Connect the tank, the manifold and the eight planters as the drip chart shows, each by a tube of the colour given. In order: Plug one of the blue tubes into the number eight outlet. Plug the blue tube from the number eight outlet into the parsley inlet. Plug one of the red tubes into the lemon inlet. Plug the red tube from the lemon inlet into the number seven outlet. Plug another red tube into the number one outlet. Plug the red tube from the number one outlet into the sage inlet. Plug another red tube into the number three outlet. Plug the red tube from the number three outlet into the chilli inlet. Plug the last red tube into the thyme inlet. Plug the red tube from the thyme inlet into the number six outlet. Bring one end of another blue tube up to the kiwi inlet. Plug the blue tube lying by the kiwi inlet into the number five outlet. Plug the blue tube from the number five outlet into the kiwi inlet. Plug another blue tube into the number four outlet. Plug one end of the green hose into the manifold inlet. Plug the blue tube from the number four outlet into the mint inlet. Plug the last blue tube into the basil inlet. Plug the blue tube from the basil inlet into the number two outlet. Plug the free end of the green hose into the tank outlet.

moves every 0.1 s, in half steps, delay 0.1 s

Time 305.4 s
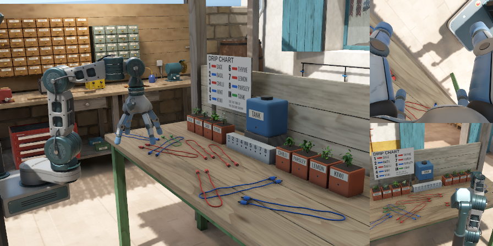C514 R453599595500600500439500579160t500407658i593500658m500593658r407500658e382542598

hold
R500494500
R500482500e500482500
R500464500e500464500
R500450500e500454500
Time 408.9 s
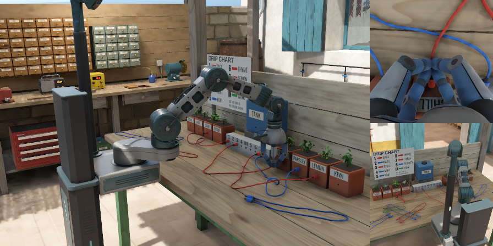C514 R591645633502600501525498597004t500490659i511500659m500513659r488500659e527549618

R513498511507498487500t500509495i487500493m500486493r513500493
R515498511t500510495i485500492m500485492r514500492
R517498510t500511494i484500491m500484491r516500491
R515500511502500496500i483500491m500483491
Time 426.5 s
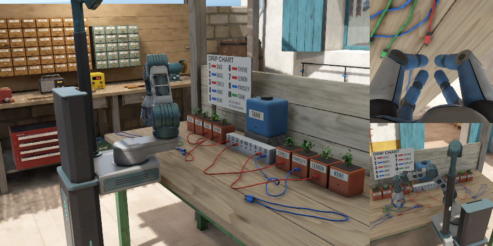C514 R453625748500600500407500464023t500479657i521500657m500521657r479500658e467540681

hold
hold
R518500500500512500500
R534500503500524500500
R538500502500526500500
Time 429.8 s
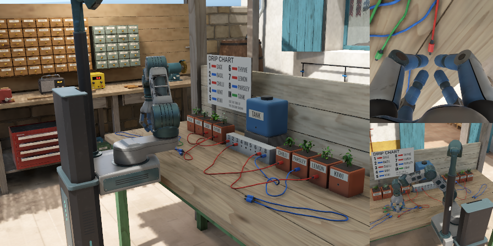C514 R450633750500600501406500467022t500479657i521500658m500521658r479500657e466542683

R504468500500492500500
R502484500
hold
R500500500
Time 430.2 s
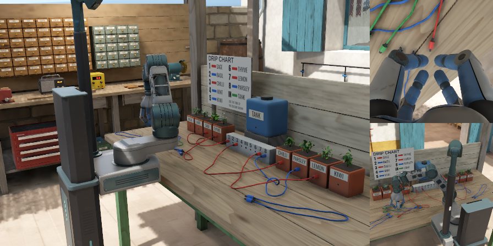C514 R451625749500600501408500460022t500479657i521500658m500521658r479500657e466540681

hold
R504502498
R513522491500508500500
R527546483500516500500
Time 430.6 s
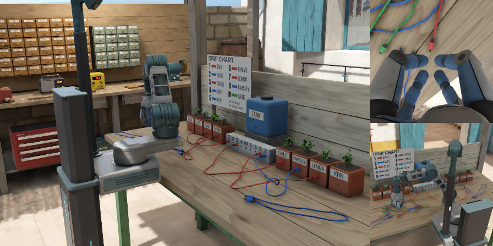C514 R451626749500600500408500460022t500479657i521500658m500521658r479500657e466540681

R534566481500524500500
R532576481500530500500
R527576483500522500500e511526509
R519570490500512500500
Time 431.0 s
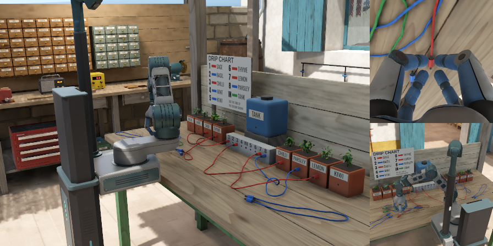C514 R458641745500600500402500478022t500479657i521500658m500521658r479500657e469542682

R512554495
R504542498
R502534498
R502528498
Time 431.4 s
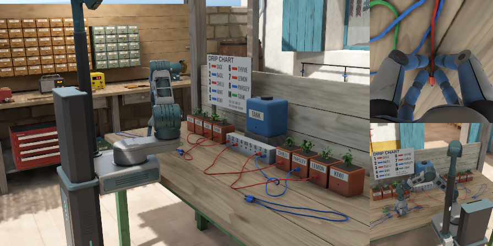C514 R460652744500600500402500481022t500479657i521500658m500521658r479500657e470547684

R500518500
Rt500504500i495500500m500495500r504500500
Rm500496500
Rt500505500m500495500r504500500
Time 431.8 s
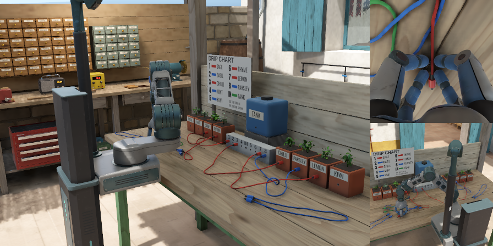C514 R460653744500600500402500481019t500481657i519500657m500519657r481500657e470548685

Rt500505500i495500500m500495500r504500500
Ri496500500r504500500
Rt500505500i495500500m500495500r505500500
Rt500505500i495500500m500495500r499500500
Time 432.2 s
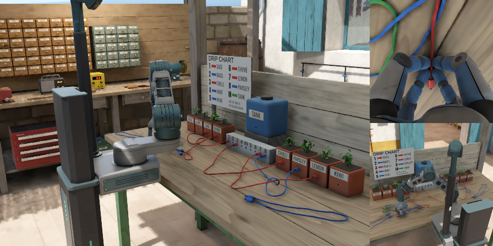C514 R460653744500600500402500481011t500485658i516500658m500515658r484500658e470548685

Rt500506499i494500499m500494499
Rt500502499i493500499m500493499r499500499
Rt500501499i492500499m500493499
Ri497500499m500492499
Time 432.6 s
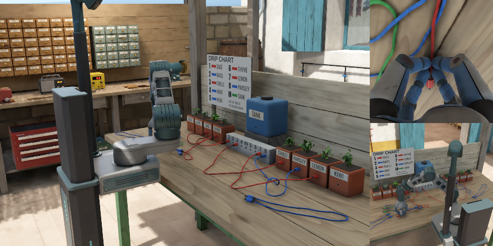C514 R460653744500600500402500481008t500487659i514500659m500514659r482500658e470548685

Rt500505498i494500497m500494497r505500498
R500514500t500507497i493500496m500493496r506500498
R502506500
R502494500
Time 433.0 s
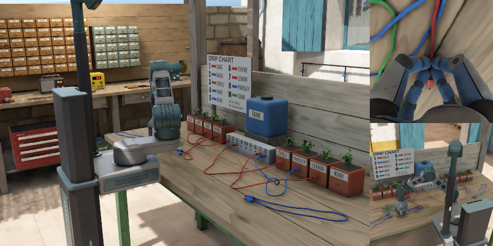C514 R460653744500600500402500481006t500486658i513500658m500512658r483500658e470548685

R502480500
R502468498
R500462498
R500462500
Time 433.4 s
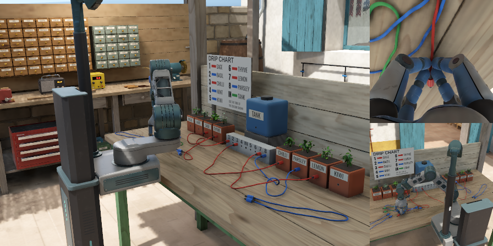C514 R460648744500600500402500481006t500487658i513500658m500512659r483500658e470546683

R500474500
hold
hold
hold
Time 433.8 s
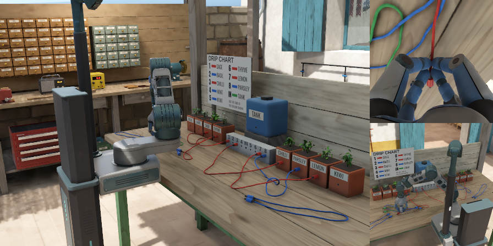C514 R460644744500600500402500481006t500487658i513500658m500512659r483500658e470544681

hold
hold
hold
hold
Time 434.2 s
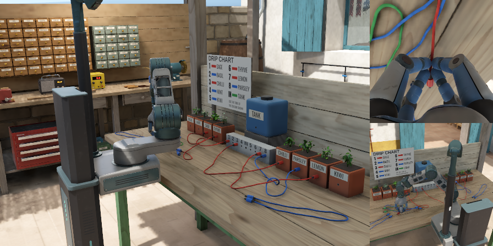C514 R460644744500600500402500481006t500487658i513500658m500512659r483500658e470544681

hold
hold
hold
R503480486500502500500
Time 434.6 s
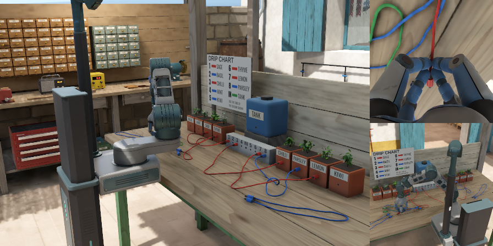C514 R460644744500600500402500481006t500487658i513500658m500512659r483500658e470544681

R509458469500506500500
R519442448502516502500
R530436435500526502500
R539438424500536502500
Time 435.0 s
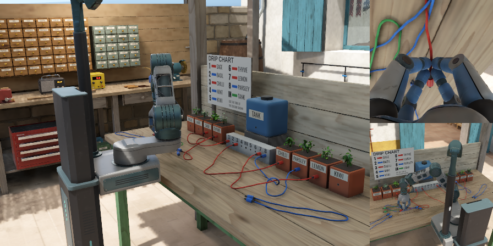C514 R463635736499600501401500489006t500487658i513500658m500512659r483500658e472539674

R545444421500542502500
R551454421500546502500
R557462424502550502500
R559472424502552504500t500506497i492500496m500493496r506500497
